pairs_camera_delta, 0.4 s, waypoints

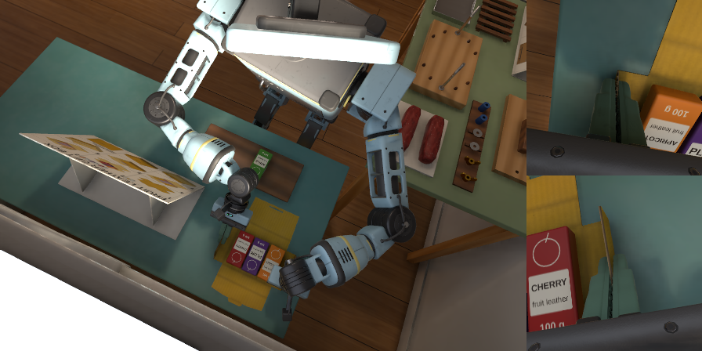R -124 193 1038, -33 84 44, -91 -40 9, 1. L 61 324 1006, -10 38 92, -92 -40 7, 1. Base. Camera 1069, 9 -37 -93

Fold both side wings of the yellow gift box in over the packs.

R: position x=+3 y=-1 z=-5 rotation rx=+0.5 ry=-0.9 rz=+0.4 grip=-1 | L: position x=-2 y=-2 z=-5 rotation rx=-0.5 ry=+0.8 rz=-0.7 grip=-1 | base forward=+0 left=+0 turn_left=+0.0
